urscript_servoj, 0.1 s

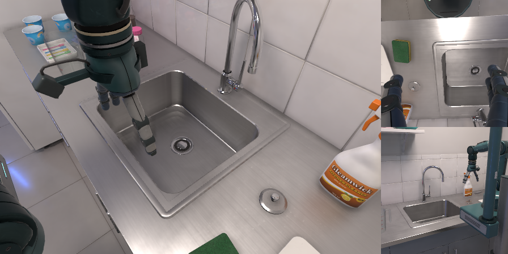R joints 50 -64 -11 115 0 75 -76, 362 -53 1200, 0 0 -100, 0 100 0, 106, tips 0 -63 122, 10 62 123, -10 62 123. Torso joints 796. Camera 272 -313 1460, 44 53 -72, 78 -63 1
servoj([0.8701, -1.1182, -0.1864, 2.0108, 0.0001, 1.3167, -1.3233])
rq_move(0)
set_thumb([0.000, -0.063, 0.122])
set_index([0.010, 0.062, 0.123])
set_middle([-0.010, 0.062, 0.123])
set_torso([0.796])

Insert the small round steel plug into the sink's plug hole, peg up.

servoj([0.8766, -1.1102, -0.1736, 2.0149, -0.0010, 1.2946, -1.3284])
set_thumb([0.000, -0.061, 0.122])
set_index([0.010, 0.060, 0.123])
set_middle([-0.010, 0.060, 0.123])
